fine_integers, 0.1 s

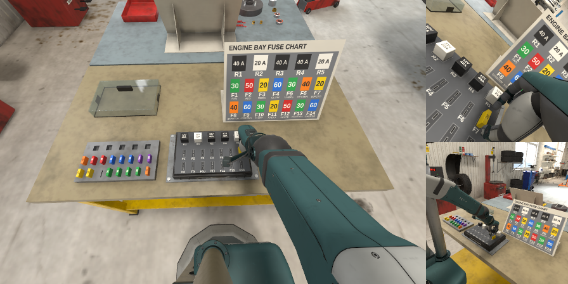R 50 488 93, 0 0 -100, 1 100 0, 19, tips 14 23 124, 15 70 125, 6 45 64. Base. Head 88 62. Camera -58 237 613, 2 47 -88, 100 -4 0
4979,48789,9319,122,31400,35,1935,1438,2319,12397,1480,7022,12526,630,4487,6389,0,0,0,15357,10820

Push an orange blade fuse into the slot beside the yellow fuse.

4774,45913,10202,107,31412,15,1987,1452,2284,12400,1483,7033,12524,630,4518,6907,-11,0,0,15354,10819
